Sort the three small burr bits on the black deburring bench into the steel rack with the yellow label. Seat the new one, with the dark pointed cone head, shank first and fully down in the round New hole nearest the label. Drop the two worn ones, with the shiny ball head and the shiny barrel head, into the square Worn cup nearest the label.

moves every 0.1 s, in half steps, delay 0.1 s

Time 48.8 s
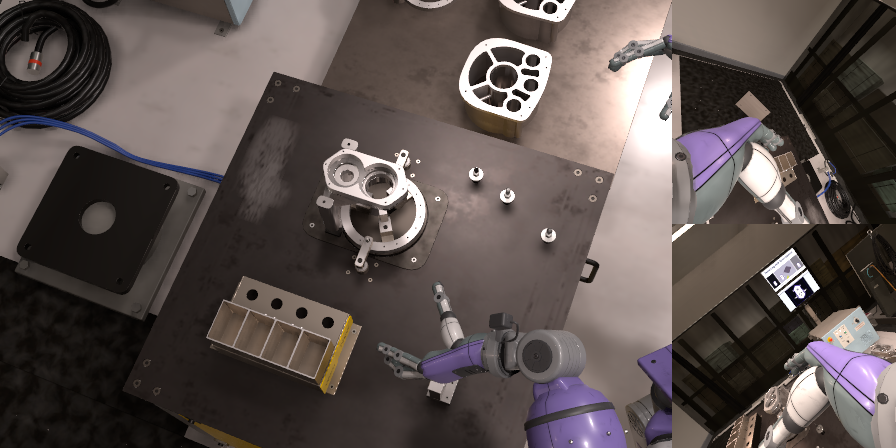C567 R576841444421527445442493581096t515488623i521606624m504606625r487607622e679878420 L481820345450541576568464564096t515512623i521394624m504394625r487393622e544803255

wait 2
Li501500500r500511501
Li502500500m501500500r500542494
Lm502500500r502564467
Li502500500r503553448
Lr503526454
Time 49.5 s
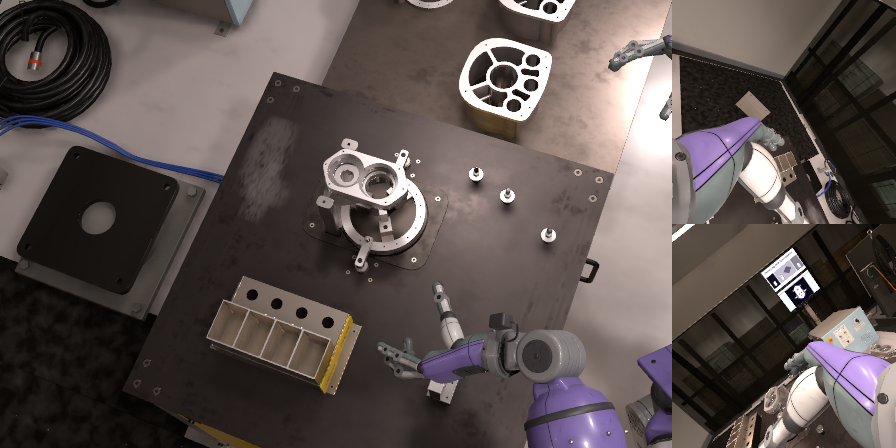C567 R576841444421527445442493581096t515488623i521606624m504606625r487607622e679878420 L481820345450541576568464564096t515512623i523395624m505394625r488435615e544803255

Lr501503475
R500500500 Lr500500492
L500500500i500502501r500500496
L500504503501498494500t500494501i500509501m500506500r500500498e487506503
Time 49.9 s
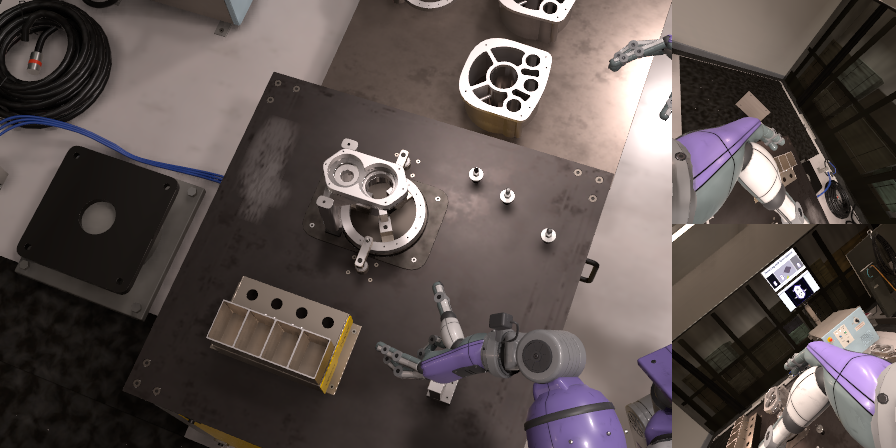C567 R576841444421527445442493581096t515488623i521606624m504606625r487607622e679878420 L481820345450541576568464564096t515512623i524395624m506394625r490460568e544803255

L499512508503496488500t500489501i500514501m500512500e467516510
L498522517506492478500t500489501i500512500m500512500e448524518
L500532523508490468500t500488500i500510499m500512500e445516527
L501536527509488463500t500487500i500511500m500512500
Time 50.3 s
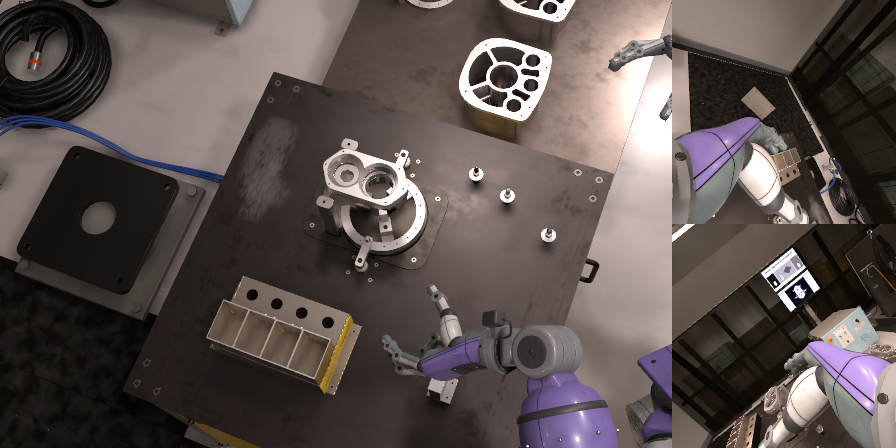C567 R576841444421527445442493581096t515488623i521606624m504606625r487607622e679878420 L481822346451543576563458565082t515503624i524408626m506404625r490460566e538806256

L501538527509488463500t500487500i500511500m500512500
L504540528509488463500t500494500i500506500m500506500
L505540529512486463500t500495500i500503500m500505500
L505540526512486463500t500499500m500501500
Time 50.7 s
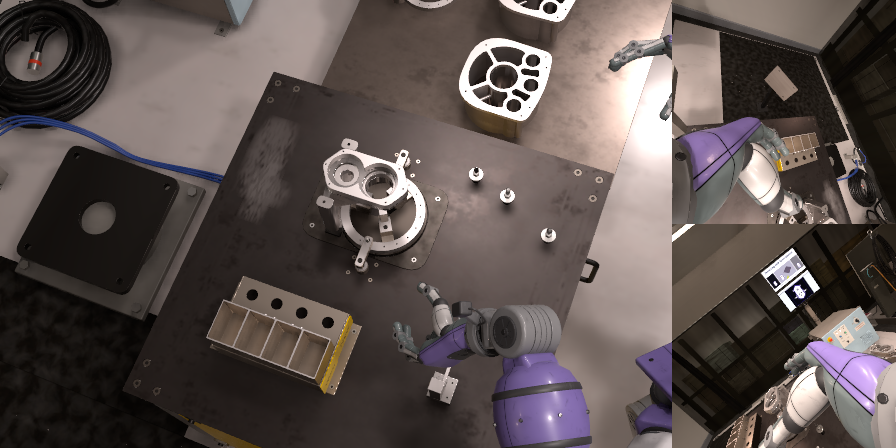C567 R576841444421527445442493581096t515488623i521606624m504606625r487607622e679878419 L481830352457551575544439566056t515489624i524420625m506417625r490460566e530806263

L506542528512486463500t500491500i500505500m500504500r500500498
L506544528512486463500t500499500i500501500m501502500r500500499
L506544528512486466500t500494500i500503500m500504500
L508544527512486466500t500502500i500498500m501500500r500500501
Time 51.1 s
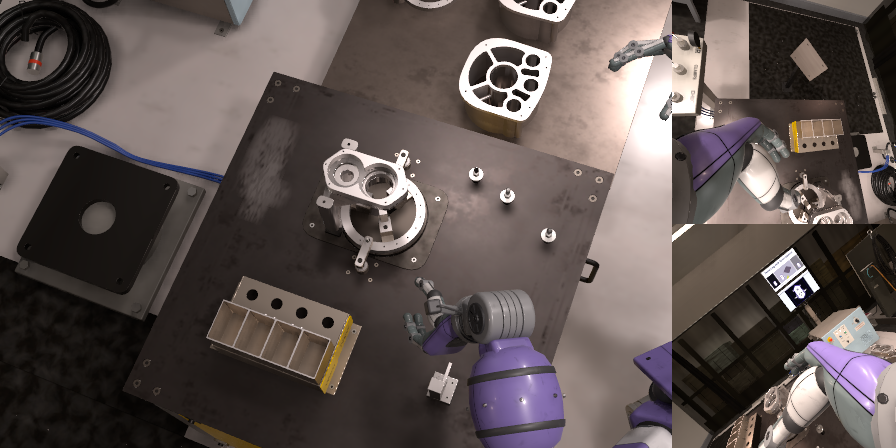C567 R576841444421527445442493581096t515488623i521606624m504606625r487607622e679878419 L483839357463555575519425564047t515484624i524423625m506420625r490460565e523808268

L508544527512484463500
L508542527513484465500m500499500
L507542525512484466500
L508544527513484465500
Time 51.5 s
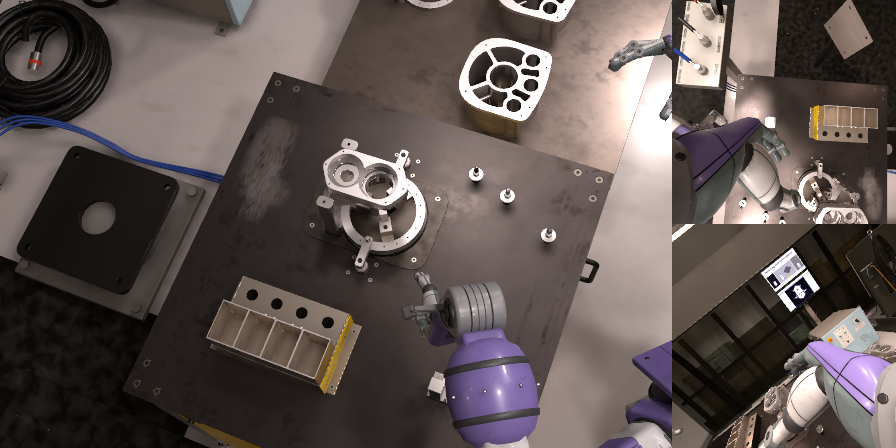C567 R576841444421527445442493581096t515488623i521606624m504606625r487607622e679878419 L484848363469557576492419558049t515485624i524421625m507421625r490460566e518812273

L508544527514482466500
L508544527516482468500
L508544527514482466500
L508544527514482466500
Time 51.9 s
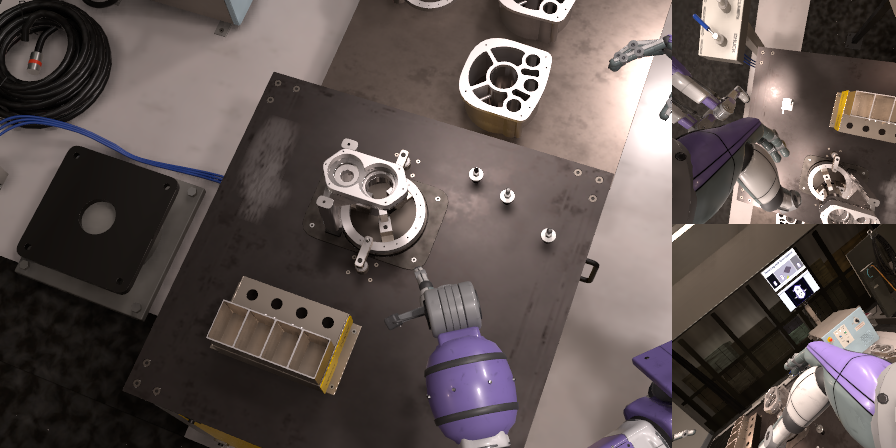C567 R576841444421527445442493581096t515488623i521606624m504606625r487607622e679878419 L486857368473557578466419547050t515486624i524421625m506421625r490460566e514818275

L508544527516482468500
L509544528516482468500
L508542529516482468500
L509542531516480468500
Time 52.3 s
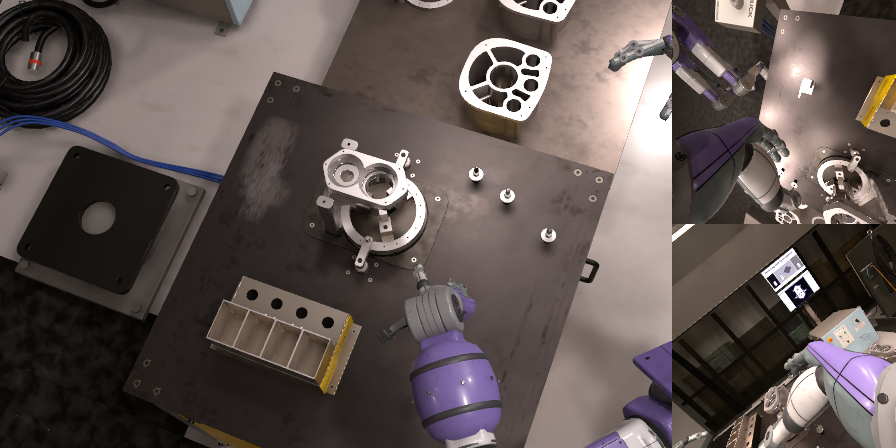C567 R576841444421527445442493581096t515488623i521606624m504606625r487607622e679878419 L488866374476554580442425533050t515486624i524421625m506421625r490460566e511822277

L509542531517480469500
L509542531517480469500
L510542533518480471500
L512542536518478471500
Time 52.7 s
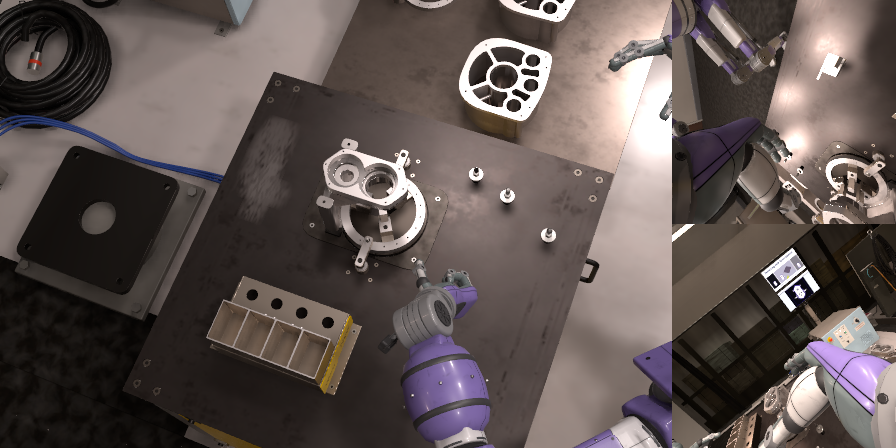C567 R576841444421527445442493581096t515488623i521606624m504606625r487607622e679878419 L490875381476550583423438515050t515486624i524421625m506421625r490460566e509826279

L512540536516478472500
L512540539516478472500
L511538540518476474500
L513538543518474474500
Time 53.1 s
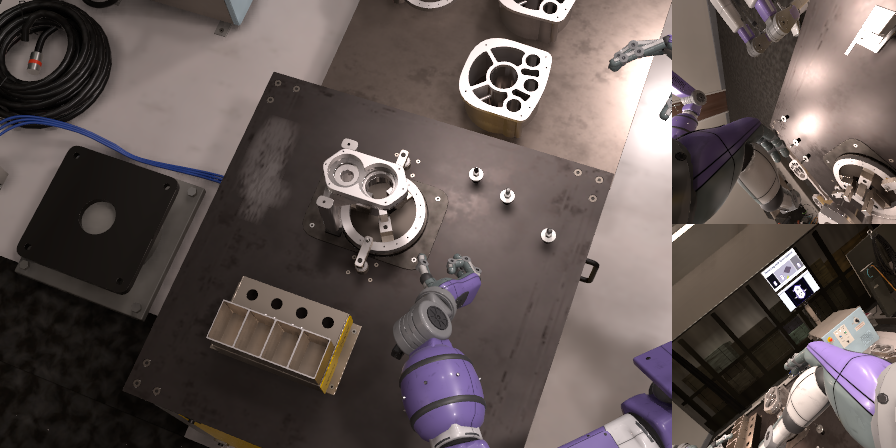C567 R576841444421527445442493581096t515488623i521606624m504606625r487607622e679878419 L492883388472546585411454495050t515486624i524421625m506421625r490460566e507831281

L516536543518474474500
L517534545518474474500
L517532548518474474500
L518530549514472476500
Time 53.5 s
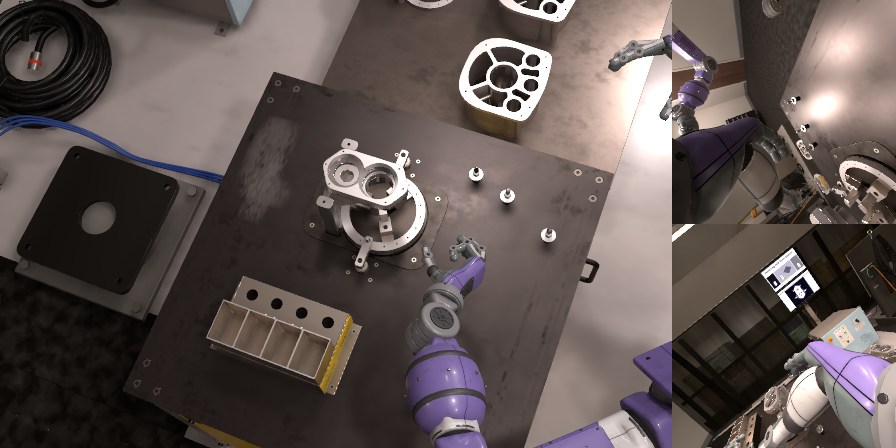C567 R576841444421527445442493581096t515488623i521606624m504606625r487607622e679878419 L495890397465541584407474474050t515486624i524421625m506421625r490460566e505837285

L518528552516470478500
L518526549513472480500
L515522542508478484500
L514516535505480486500
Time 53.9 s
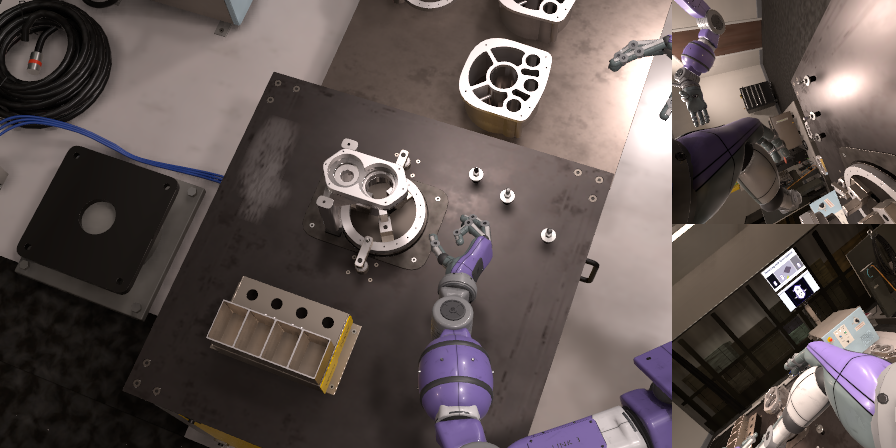C567 R576841444421527445442493581096t515488623i521606624m504606625r487607622e679878419 L498896407455539580412492454050t515486624i524421625m506421625r490460566e502845291

L515516536505478486500
L519522544503474485500e504572528
L519528551501468482500e508590537
L520528555495466481500e512590551
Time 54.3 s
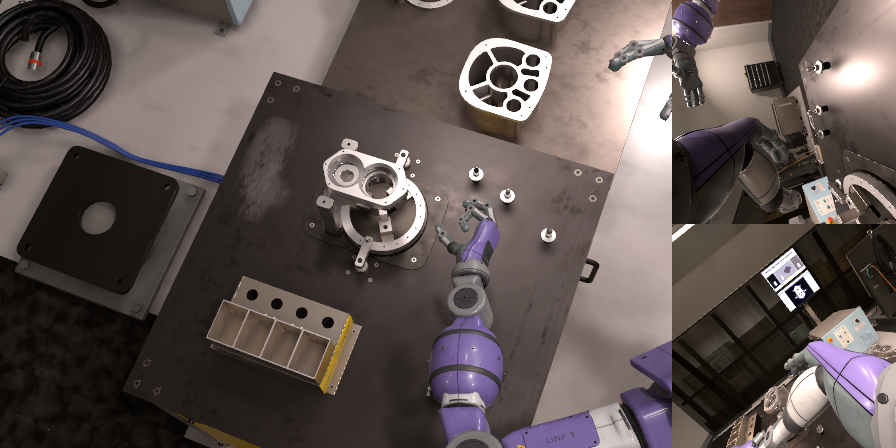C567 R576841444421527445442493581096t515488623i521606624m504606625r487607622e679878419 L500900415447542573420503440050t515486624i524421625m506421625r490460566e502854296

L521522560493464481500e514580565
L522522561488468481500
L525524562483468481500
L522522561480472480500
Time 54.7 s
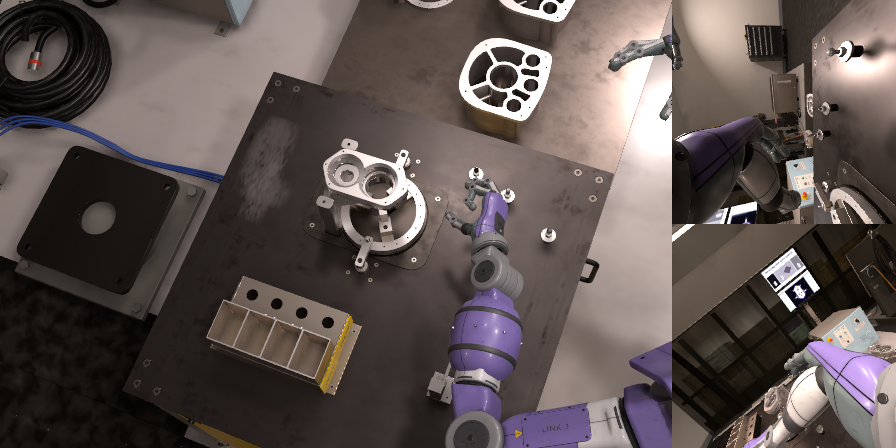C567 R576841444421527445442493581096t515488623i521606624m504606625r487607622e679878419 L504907426438554556438509422050t515486624i524421625m506421625r490460566e505871309

L520516555481478482500
L511508534489488489500
hold
hold
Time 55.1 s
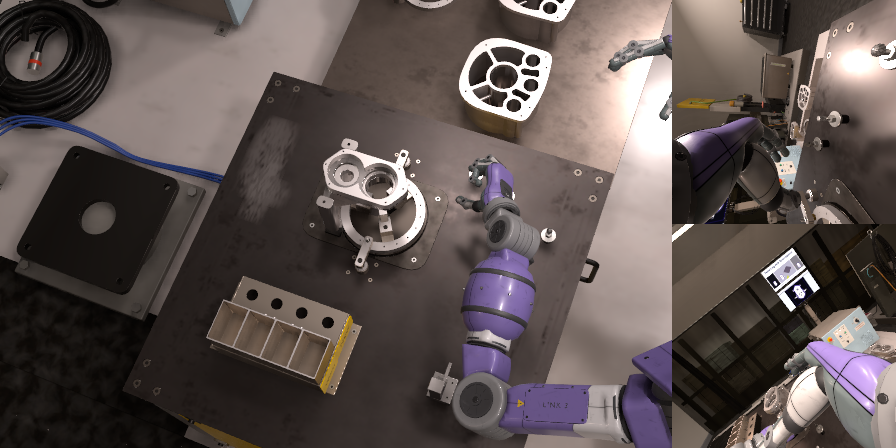C567 R576841444421527445442493581096t515488623i521606624m504606625r487607622e679878419 L508911436437568539452505413050t515486624i524421625m506421625r490460566e508878324

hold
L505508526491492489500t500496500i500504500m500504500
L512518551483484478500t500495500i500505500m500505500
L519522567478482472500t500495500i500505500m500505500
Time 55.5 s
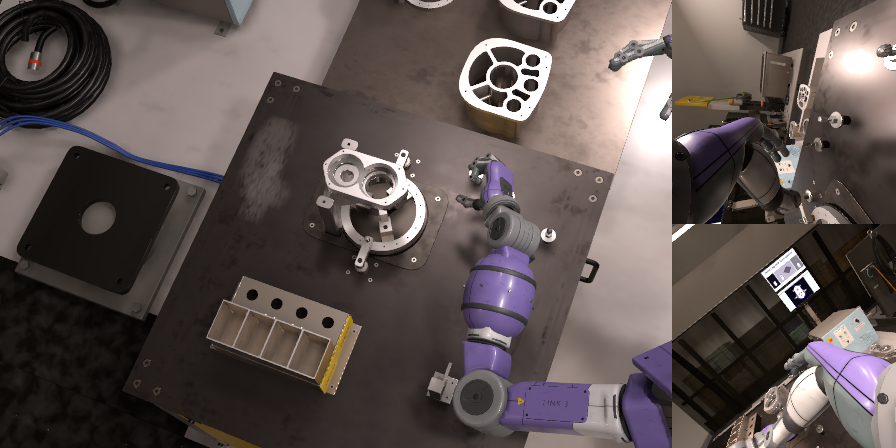C567 R576841444421527446442493581096t515488623i521606624m504606625r487607622e679878419 L508911437438570536453505412049t515485624i524422625m506421625r490460566e509878327

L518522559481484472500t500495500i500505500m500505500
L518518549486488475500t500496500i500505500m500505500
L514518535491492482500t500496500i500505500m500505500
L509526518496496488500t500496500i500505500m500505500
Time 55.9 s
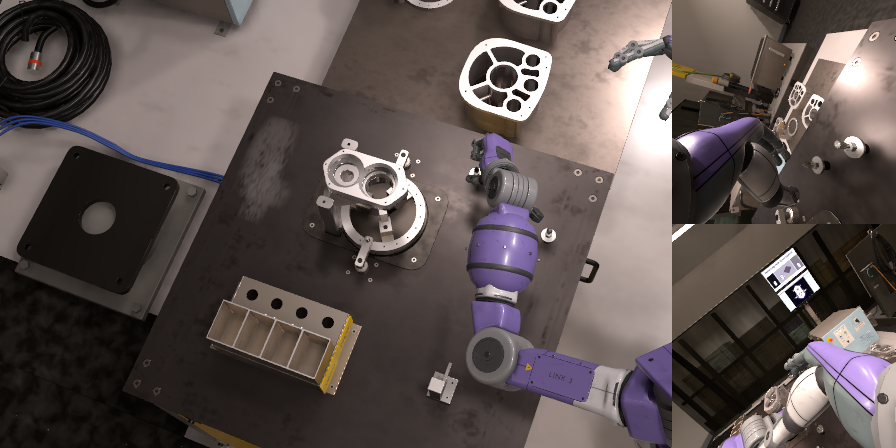C567 R576841444421527445442493581096t515488623i521606624m504606625r487607622e679878419 L512916449450585519464500407036t515479624i524428625m506428625r490460566e515880344

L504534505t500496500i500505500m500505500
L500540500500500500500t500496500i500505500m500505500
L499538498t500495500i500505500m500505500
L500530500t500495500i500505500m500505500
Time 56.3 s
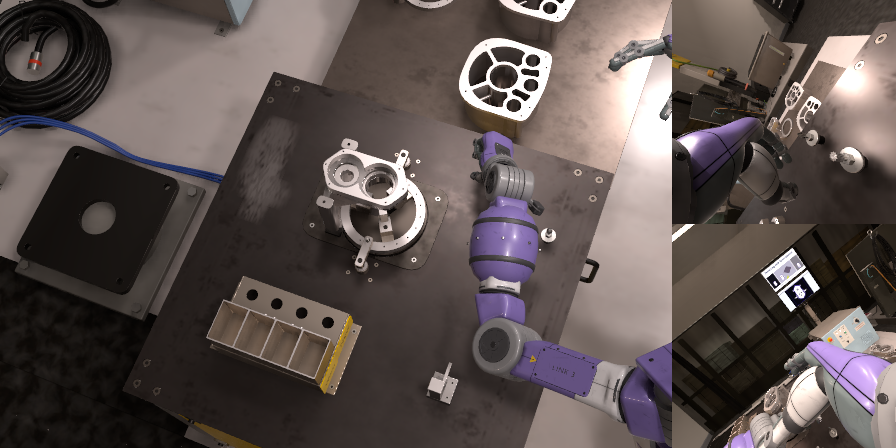C567 R576841444421527445442493581096t515488623i521606624m504606625r487607622e679878419 L514923451455588516466500406026t515475625i524434625m506434625r490460566e518881347

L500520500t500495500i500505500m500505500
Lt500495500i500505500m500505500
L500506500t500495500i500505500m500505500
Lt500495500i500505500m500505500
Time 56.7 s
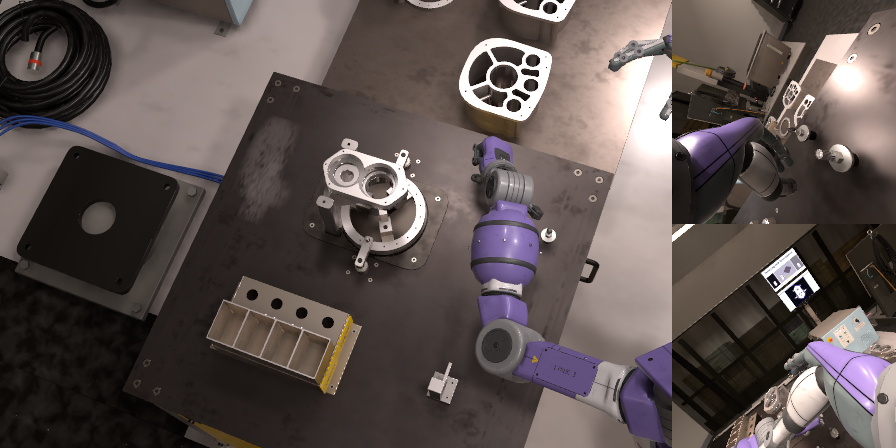C567 R576841444421527445442493581096t515488623i521606624m504606625r487607622e679878419 L514927451454587517466500406014t515469625i524440626m506440626r490460566e519883347

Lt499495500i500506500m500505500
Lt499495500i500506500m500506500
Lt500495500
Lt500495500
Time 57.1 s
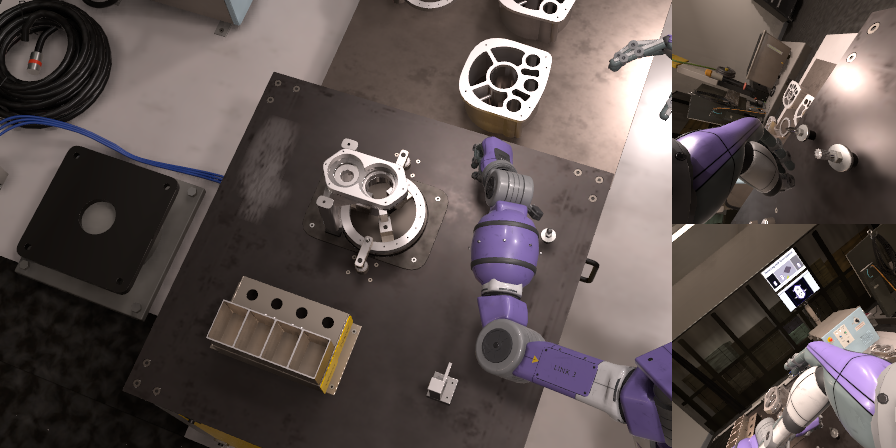C567 R576841444421527445442493581096t515488623i521606624m504606625r487607622e679878419 L514928451454587517466500406002t515463625i524447626m506446626r490460566e519883347

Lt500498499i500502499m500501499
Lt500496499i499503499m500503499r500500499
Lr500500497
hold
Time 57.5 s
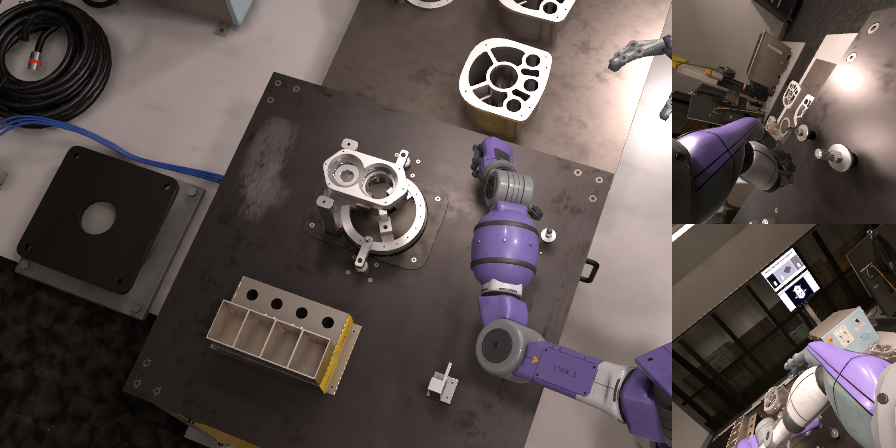C567 R576841444421527445442493581096t515488623i521606624m504606625r487607622e679878419 L513928451454587517466500406000t515460624i524450625m506449625r490460566e519883347

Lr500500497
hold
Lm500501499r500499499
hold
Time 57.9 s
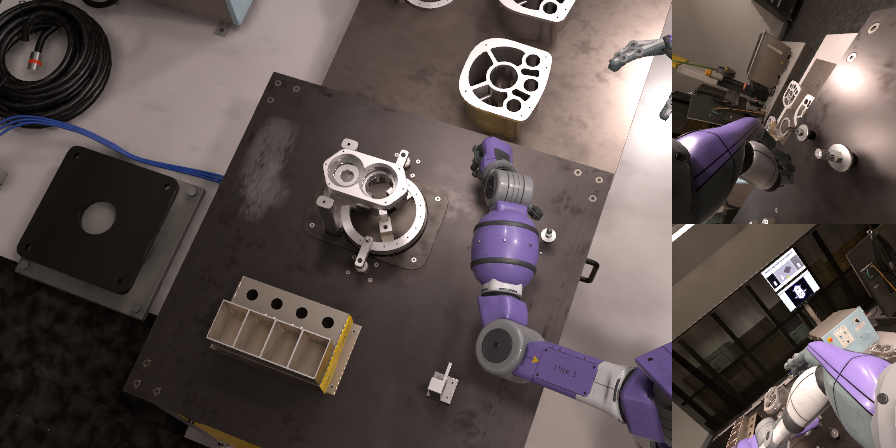C567 R576841444421527445442493581096t515488623i521606624m504606625r487607622e679878419 L513928451454587517466500406000t515460625i523450625m506450625r490460562e519883347

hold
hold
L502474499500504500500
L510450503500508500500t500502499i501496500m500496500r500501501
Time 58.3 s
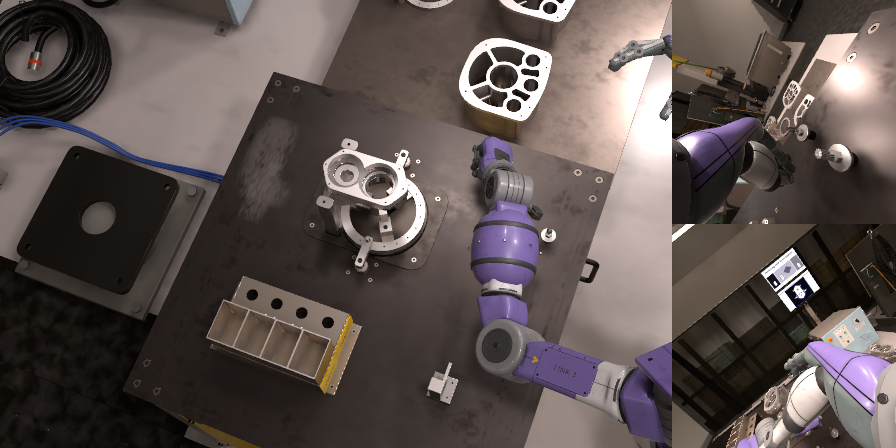C567 R576841444421527445442493581096t515488623i521606624m504606625r487607622e679878419 L513928451454587517466500406000t515459625i523450625m506450625r490459562e519883347

L537446515500510500500t500512500i502486501m500485501r500501503
L565464525500512500500t500518501i501482501m501482501r500501504
L573480529500512500500t500517500i500483500m500484500e516496533
L558492523500508500500t500510500i499489500m500490500
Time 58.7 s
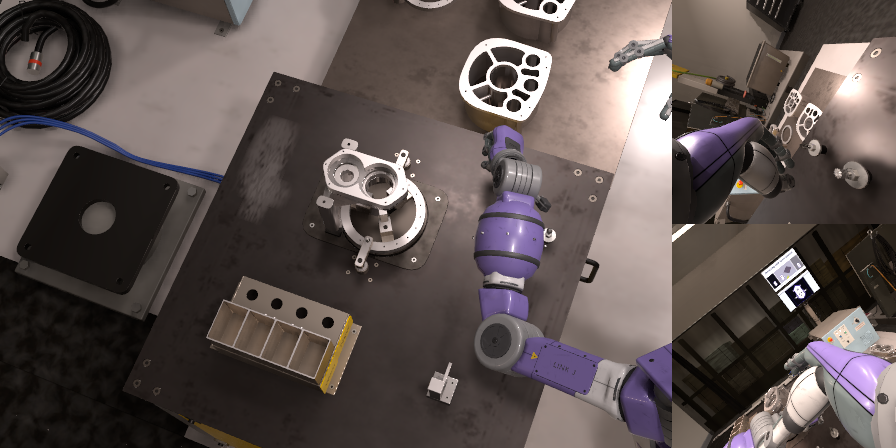C567 R576841444421527445442493581096t515488623i521606624m504606625r487607622e679878419 L520919454455587520460500408015t515468625i525439626m507438626r490460565e519881350

L534498512i499494499
L514500505m500498500
hold
hold
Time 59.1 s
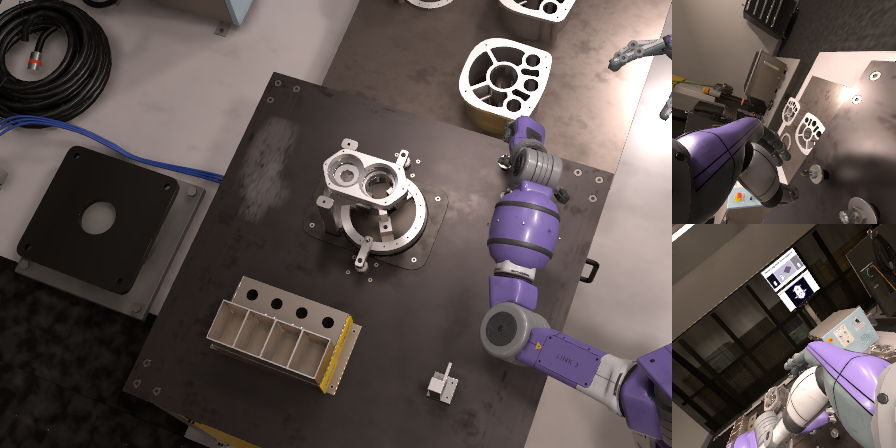C567 R576841444421527445442493581096t515488623i521606624m504606625r487607622e679878420 L529918457456587521456500410035t515478625i524428625m507428626r490460566e521881354

L500516500t500495500i500502500m500504500
L500532500t500494500i500504500m500506500
L500542500t500494500
L500538500t500495500i500504500m500506500
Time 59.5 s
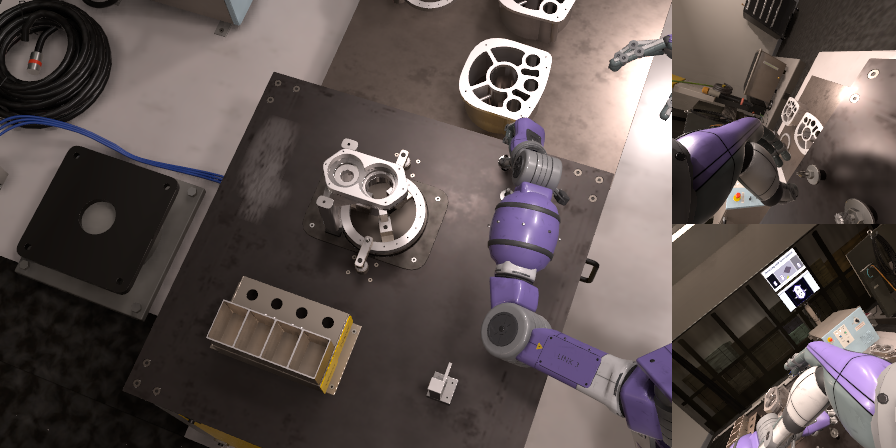C567 R576841444421527445442493581096t515488623i521606624m504606625r487607622e679878420 L529921457456587521457500410030t515475625i524430625m507431626r490460566e522882353

L502530499t500495500i500504500m500506500
L501520502t500495500i500504500m500506500
Lt500496500i500504500m500506500
L500504500t500495500i500504500m500506500
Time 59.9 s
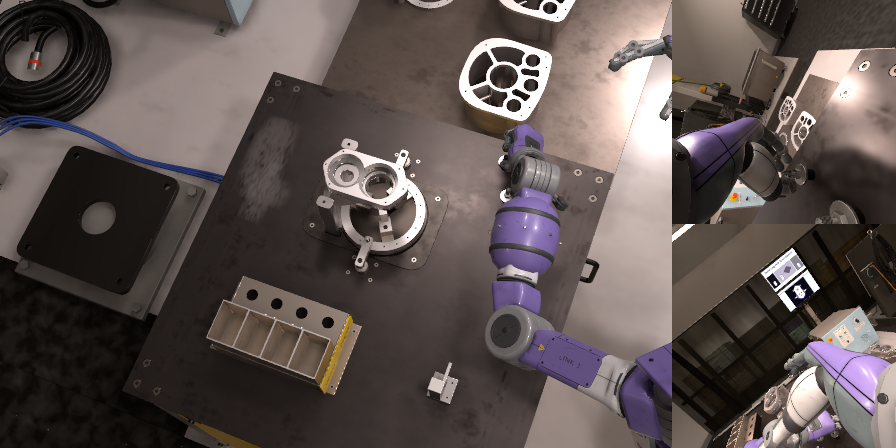C567 R576841444421527445442493581096t515488623i521606624m504606625r487607622e679878420 L529927457456587521457500410018t515469625i524434625m507439626r490460566e524884353

Lt500495500i500504500m500506500
L500502500t500495499i500504500m500506499
Lt500495499i500504500m500504499
Lt500500499i500504500m500501499
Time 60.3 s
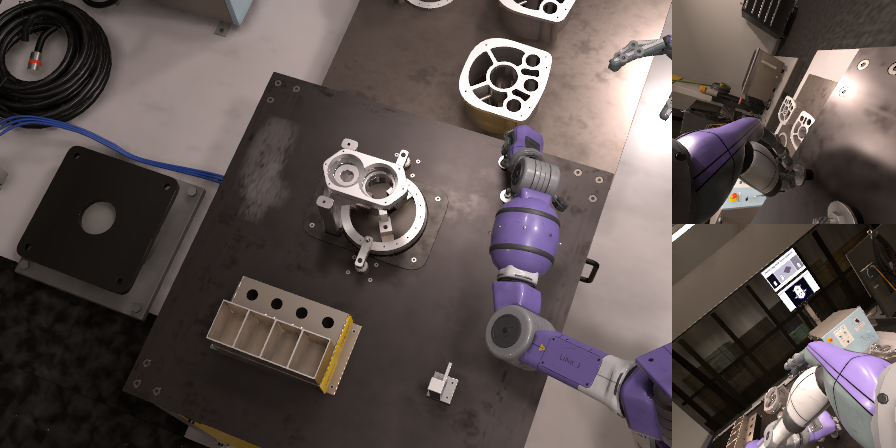C567 R576841444421527445442493581096t515488623i521606624m504606625r487607622e679878420 L529928457456587521457500410008t515465625i524439625m507445626r490460566e524884353

Li500505500
Li500505500
Li500505500
Lt500501500i500505500
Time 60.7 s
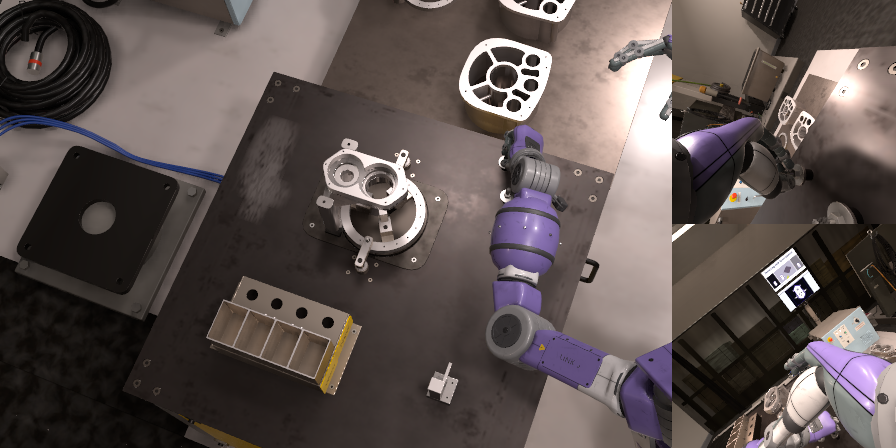C567 R576841444421527445442493581096t515488623i521606624m504606625r487607622e679878420 L529928457456587521457500410006t515465624i524445625m507445626r490460566e524884353

Lt500497499i499501499m499502499r500500499
Lr500500498
Lt500496499m499503499r500500497
hold
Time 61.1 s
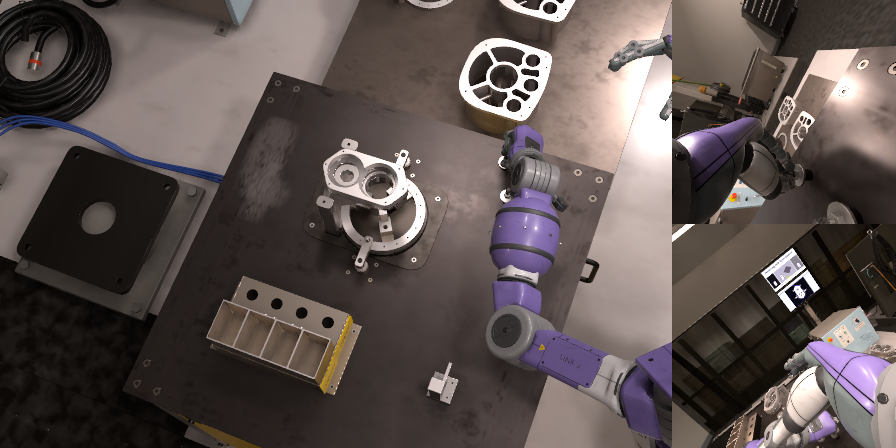C567 R576841444421527445442493581096t515488623i521606624m504606625r487607622e679878420 L529928457456587521457500410004t515465624i523447625m506445625r490460565e524884353

Lt500497500i500501500r500499498
L500496500r500499498
L498476497500496500500
L494452489500490497500
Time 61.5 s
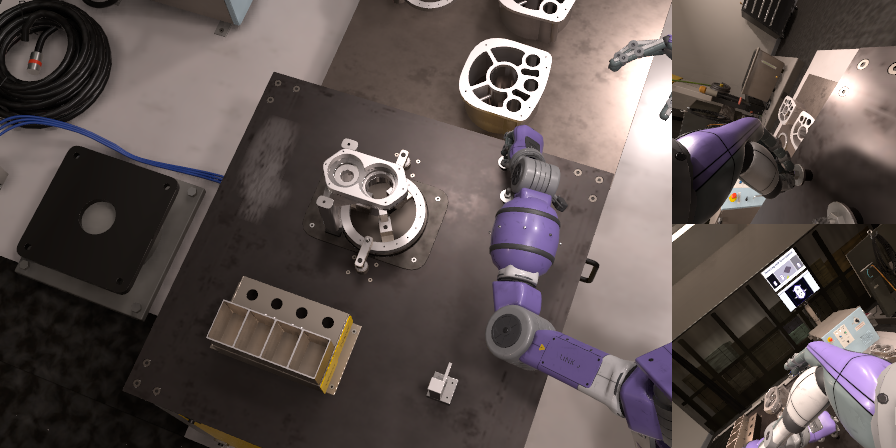C567 R576841444421527445442493581096t515488623i521606624m504606625r487607622e679878420 L529928457456587521457500410004t515465624i523447625m506446625r490459562e524884353

L484436472500484497500
L469432453500478497500
L455446431499476498500
L445462416499476498500t498498499
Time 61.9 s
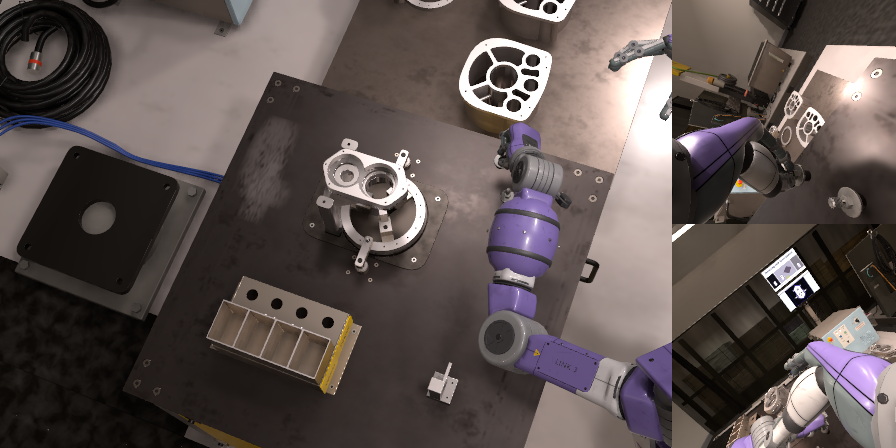C567 R576841444421527445442493581096t515488623i521606624m504606625r487607622e679878420 L525916451455588517466501406003t516464624i523447625m506446625r490459561e520882350

L441474407499476498500e453482420
L438476404500476497500
L437478405498476497500
L433480410498476497500
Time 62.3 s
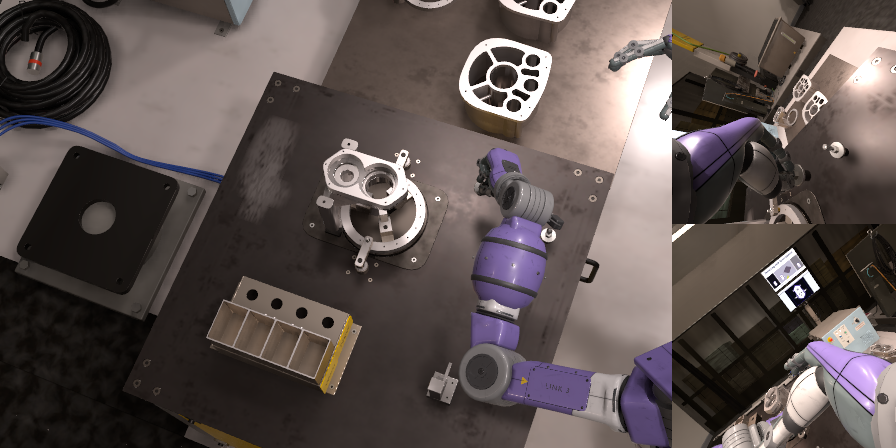C567 R576841444421527445442493581096t515488623i521606624m504606625r487607622e679878420 L514909433454588510482502402003t514465624i523447625m506446625r490459561e511878334

L427482412499476498500
L422486416499476498500
L418488420498476497500
L414490425499476496500
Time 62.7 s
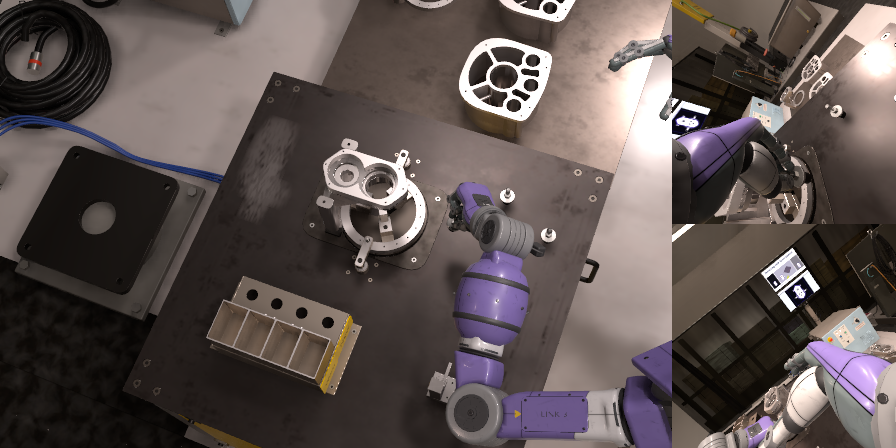C567 R576841444421527445442493581096t515488623i521606624m504606625r487607622e679878420 L499906415455589502499502400003t514465624i523447625m506446625r490459561e505872317

L409492431500476497500t501497499
L404494435499474498500e490446445
L402498439499476498500
L399500441499476498500
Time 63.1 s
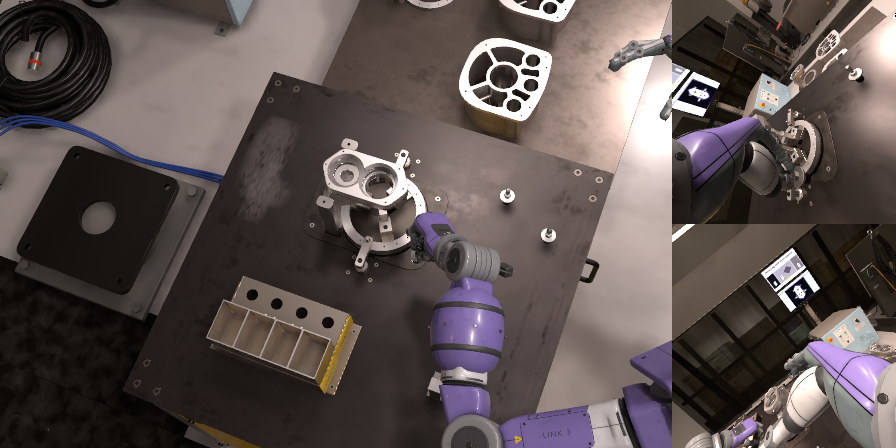C567 R576841444421527445442493581096t515488623i521606624m504606625r487607622e679878420 L481904400457590494516501401003t515464624i523447625m506446625r490459561e502862304

L399502444500476497500
L397500445500476497500
L401502447499478498500
L405504449500478500500
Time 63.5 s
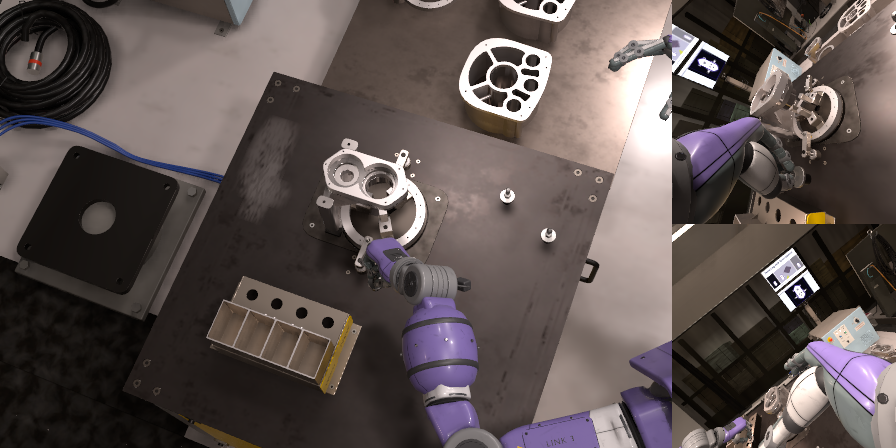C567 R576841444421527445442493581096t515488623i521606624m504606625r487607622e679878420 L461905388461591487532500405003t515464624i523447625m506446625r490459561e501855298

L420508456500486500500
L432510461500492500500
L443510468
L453512475
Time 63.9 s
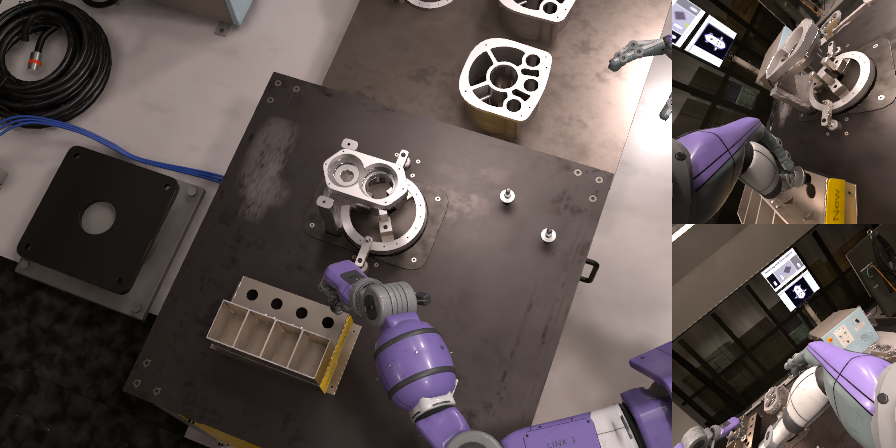C567 R576841444421527445442493581096t515488623i521606624m504606625r487607622e679878420 L443906379463591483543500410003t515464624i523447625m506446625r490459561e501853297

L471508485
hold
hold
hold
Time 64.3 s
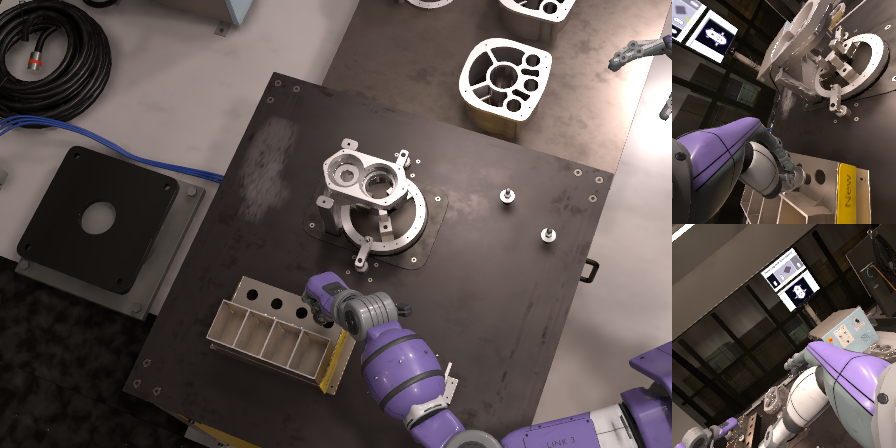C567 R576841444421527445442493581096t515488623i521606624m504606625r487607622e679878420 L437908375463591483543500410003t515464624i523447625m506446625r490459561e501854298

L502502499
L503506500502500499500
L506508501503500498500
L506510501505500496500
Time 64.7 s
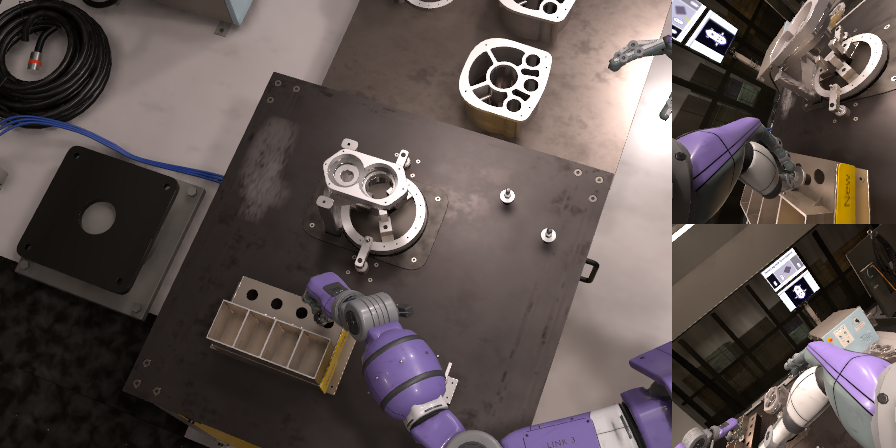C567 R576841444421527445442493581096t515488623i521606624m504606625r487607622e679878420 L437908375463591483543500410003t515464624i523447625m506446625r490459561e501854298

L506508501
L504510499503500498500
L506510501503500498500
L506510501505500496500
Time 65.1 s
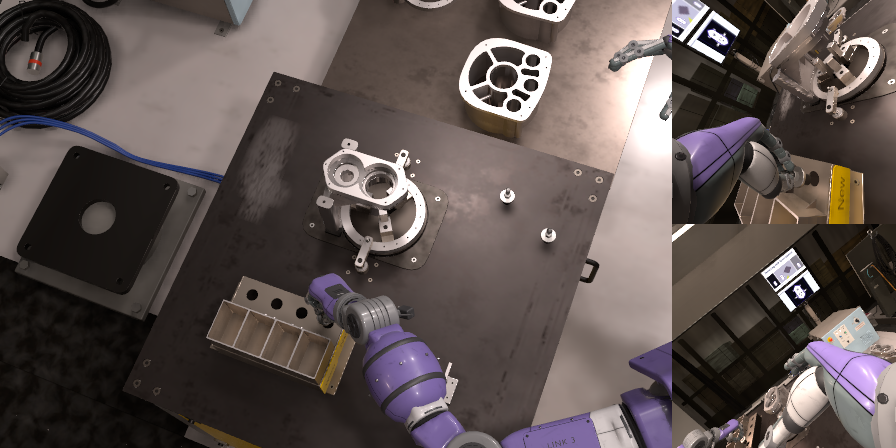C567 R576841444421527445442493581096t515488623i521606624m504606625r487607622e679878420 L438910375465593485543502410003t515464624i523447625m506446625r490459561e502854297

L504510502
L500510500
L498510501
L496508501t499498500i500502499
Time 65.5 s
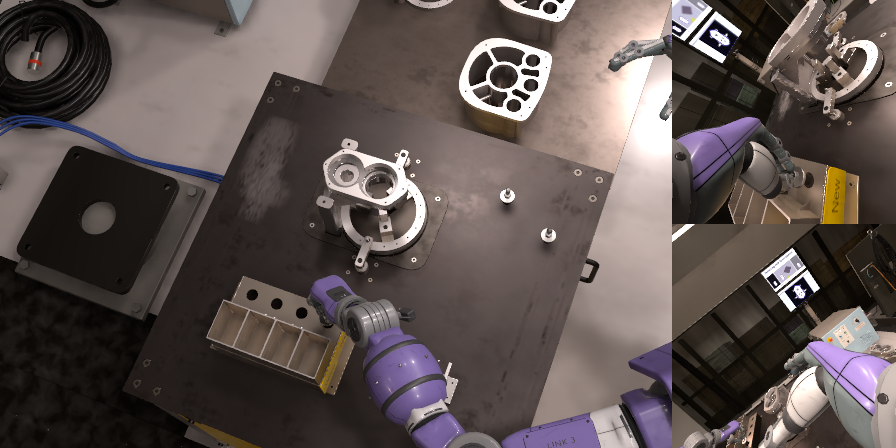C567 R576841444421527445442493581096t515488623i521606624m504606625r487607622e679878420 L439912375467593487543503410003t515464624i523447625m506446625r490459561e502854297

L496508501
L499510498
L502512499
L502510499
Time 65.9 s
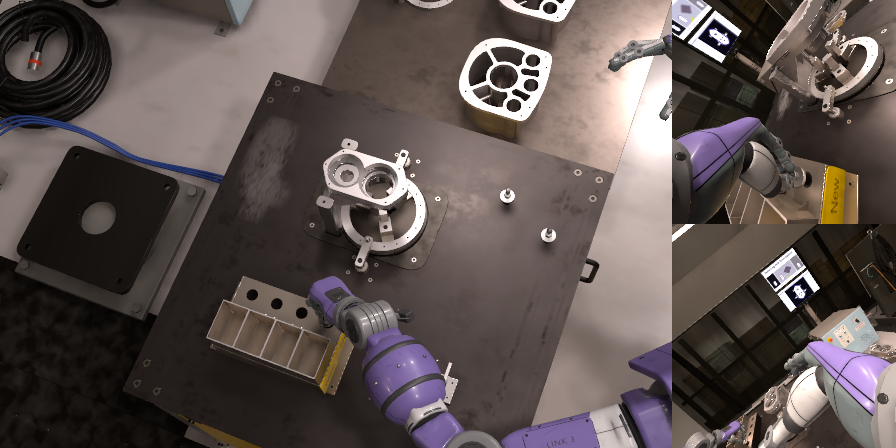C567 R576841444421527445442493581096t515488623i521606624m504606625r487607622e679878420 L438914375467593487543503410003t514465624i523448624m506446625r490459561e502855297

L500510500
L500510500
L500512500
L499512498
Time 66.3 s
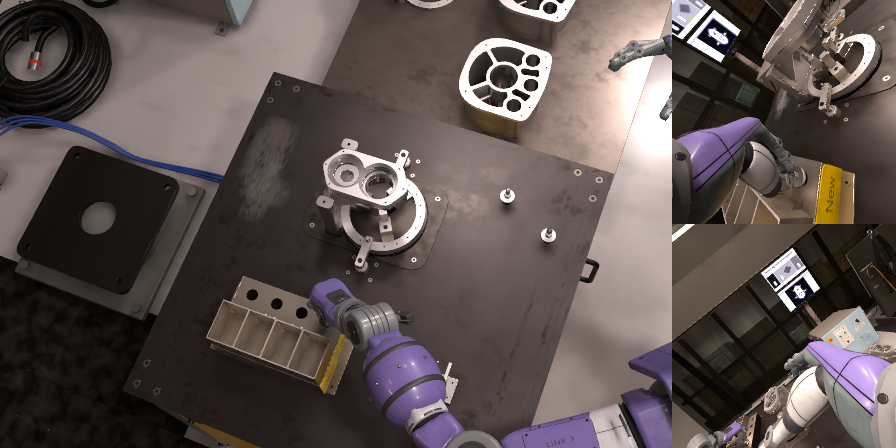C567 R576841444421527445442493581096t515488623i521606624m504606625r487607622e679878420 L438917375467593487543503410003t514465624i523448624m506446625r490459561e502856297

L500512497
L502510499
L502508499
L500508500t501497499i500500501
